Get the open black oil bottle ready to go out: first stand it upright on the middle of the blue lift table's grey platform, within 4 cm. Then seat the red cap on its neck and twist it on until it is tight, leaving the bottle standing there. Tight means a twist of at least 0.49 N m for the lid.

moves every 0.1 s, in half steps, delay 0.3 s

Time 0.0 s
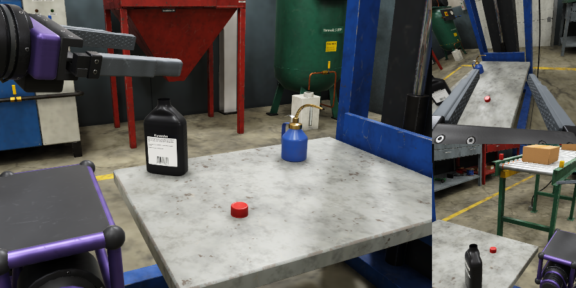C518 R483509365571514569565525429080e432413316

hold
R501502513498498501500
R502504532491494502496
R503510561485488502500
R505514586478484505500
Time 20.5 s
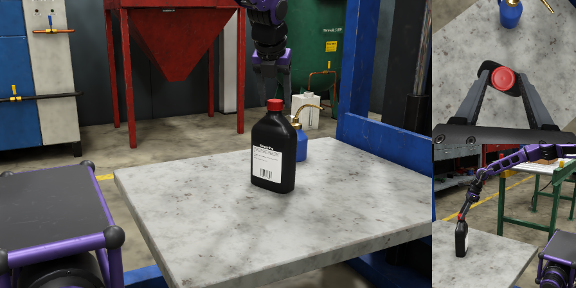C518 R538553491515589543595500468040e474460404

R499512498500508502490
R497520497497520503500
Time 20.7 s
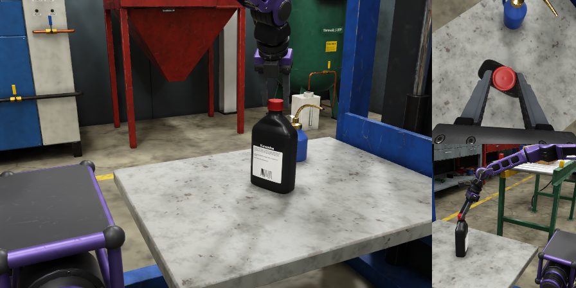C518 R538553491513589544596500471038e474462404

R495522497497532503500
R497522497497542503500
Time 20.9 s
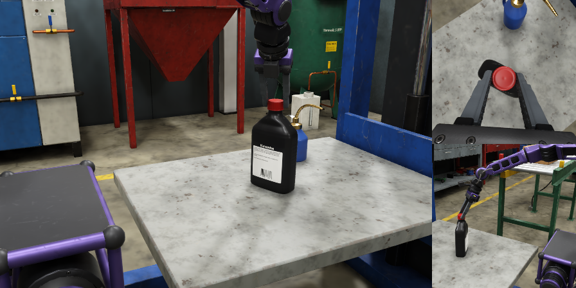C518 R538553491514589544595500470038e474462404

R497522497497552503500e492458539
R497524497497560503500e485450560
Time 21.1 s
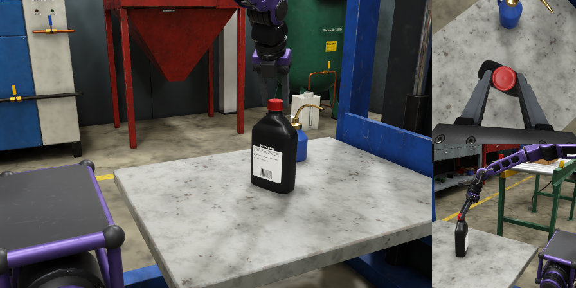C518 R538553491516589543593500465038e474461404

R495524497497566503500
R495524495497572503500
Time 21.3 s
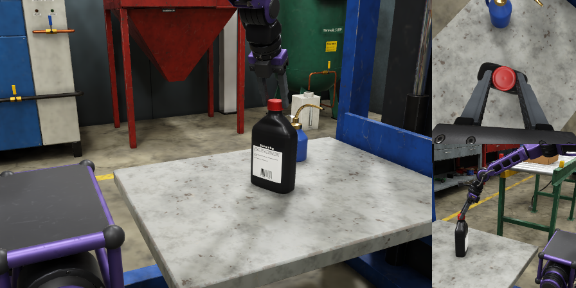C518 R538553491524589538585500447038e474457406

R495524495499574504500
R495524495499574504500
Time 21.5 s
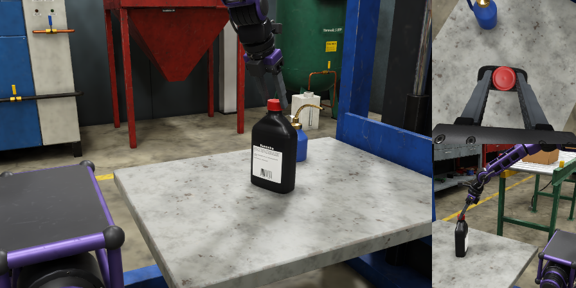C518 R538553490530589534574500433038e472450412

R495524495499572504500
R493524494499568504500
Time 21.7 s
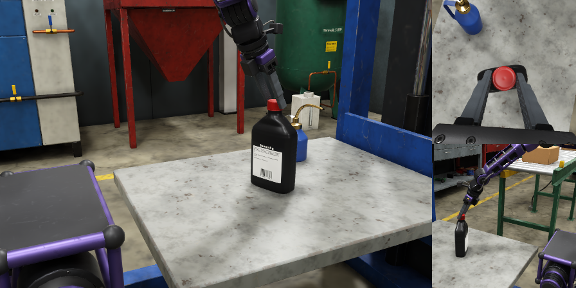C518 R538553490540589522549499413038e468445421

R493524494499560504500
R493524494499550504500
